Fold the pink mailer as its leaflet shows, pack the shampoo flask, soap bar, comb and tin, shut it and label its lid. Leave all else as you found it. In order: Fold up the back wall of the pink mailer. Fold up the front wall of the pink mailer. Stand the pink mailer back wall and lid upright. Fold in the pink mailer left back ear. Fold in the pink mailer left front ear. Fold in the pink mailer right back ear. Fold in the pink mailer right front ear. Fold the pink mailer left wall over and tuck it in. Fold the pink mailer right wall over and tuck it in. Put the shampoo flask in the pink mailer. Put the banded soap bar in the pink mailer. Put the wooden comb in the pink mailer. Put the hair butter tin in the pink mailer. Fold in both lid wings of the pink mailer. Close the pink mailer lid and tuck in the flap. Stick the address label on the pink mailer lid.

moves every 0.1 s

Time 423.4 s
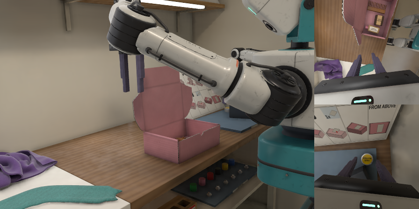C511 R594579632489598518584500555073e636523554 L477533469499600499591500459040e483491399

R499517502
R499515502
R500514501
R500513500
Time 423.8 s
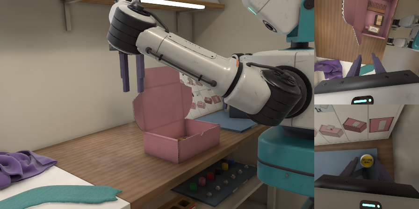C511 R594586632489598518584500555066e635526554 L477533469499600499591500459040e483491399

R500511500
R500508500500500500503
R500505500
hold
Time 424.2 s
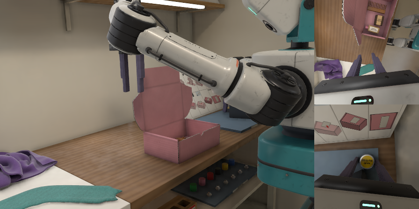C511 R594590632489598518584500555068e636528554 L477533469499600499591500459040e483491399

hold
R500500500500500500496
hold
hold
R500500500500500500504
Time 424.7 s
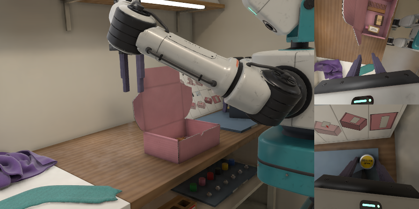C511 R594590632489598518584500555068e636528554 L477533469499600499591500459040e483491399

R500500500500500500504
R500500500500500500504
R500500500500500500504
R500500500500500500504
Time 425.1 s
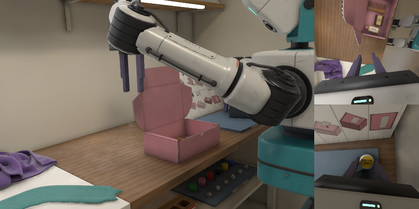C511 R594590632489598518584500555055e636528554 L477533469499600499591500459040e483491399

R500500500500500500504
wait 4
R499498501
R499497501
R497496501
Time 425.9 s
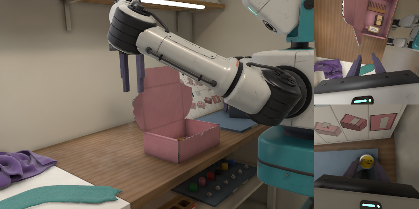C511 R594590632489598517584500555054e635528554 L477533469499600499591500459040e483491399

R496495502
R495494502
R494495499
R491496495
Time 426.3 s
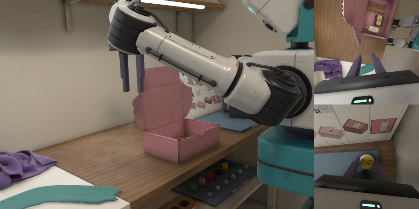C511 R591587633489598517584500555054e632527554 L477533469499600499591500459040e483491399

R489498491
R486499486
R483499481
R480499478
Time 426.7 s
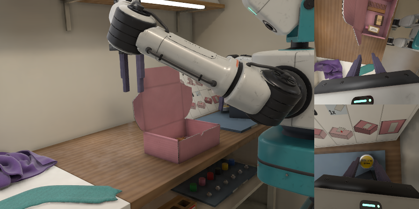C511 R585587627489598518584499555054e636527554 L477533469499600499591500459040e483491399

R479499475e508499500
R479500474
R480500475
R484500480
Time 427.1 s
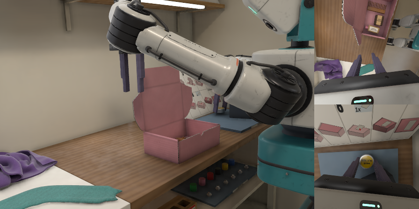C511 R577587617489598518584499555054e638527554 L477533469499600499591500459040e483490398

R488499486
R494500493
R498500498
hold
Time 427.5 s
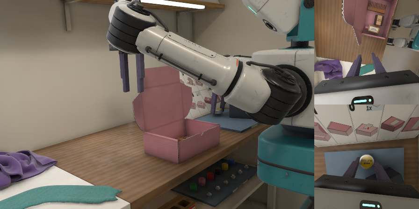C511 R573587612489598518584500555054e638528554 L477533469499600499591500459040e483490398

hold
R496498493
R492496485
R488494476e504495500 Le501500500
